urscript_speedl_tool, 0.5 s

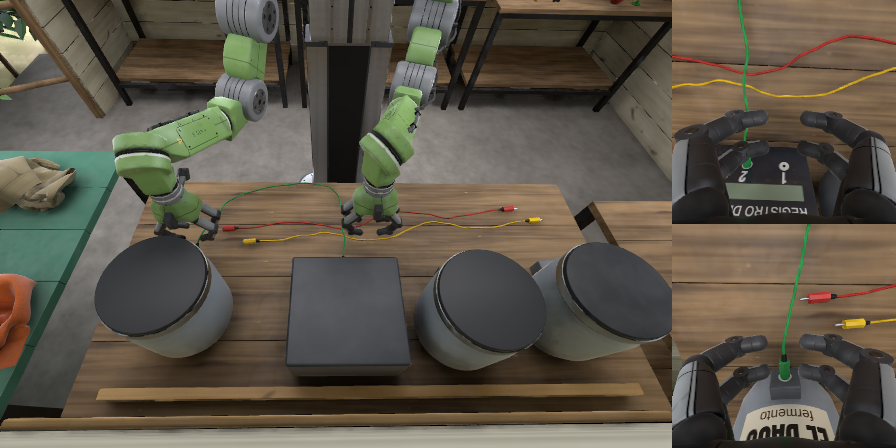R -315 638 383, 0 100 0, 100 0 5, 31, tips 18 -24 131, 18 23 130, -18 23 130, -18 -24 131. L 93 626 398, -1 100 -1, 100 1 3, 31, tips 18 23 131, 18 -24 130, -18 -24 130, -18 23 131. Base. Camera 709, 2 84 55, 100 -2 0

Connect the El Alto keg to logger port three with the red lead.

speedl(in_tool([0.063, 0.034, -0.023, 0.01, 0.00, -0.03]), a=5) # right
rq_move(192) # right
set_thumb([0.000, 0.000, 0.000]) # right
set_index([0.000, 0.000, 0.000]) # right
set_middle([0.000, 0.000, 0.000]) # right
set_ring([0.000, 0.000, 0.000]) # right
speedl(in_tool([0.061, 0.208, 0.002, 0.00, -0.01, -0.92]), a=5) # left
rq_move(192) # left
set_thumb([0.000, 0.000, 0.000]) # left
set_index([0.000, 0.000, 0.000]) # left
set_middle([0.000, 0.000, 0.000]) # left
set_ring([0.000, 0.000, 0.000]) # left
set_base([0.000, 0.000, 0.000])
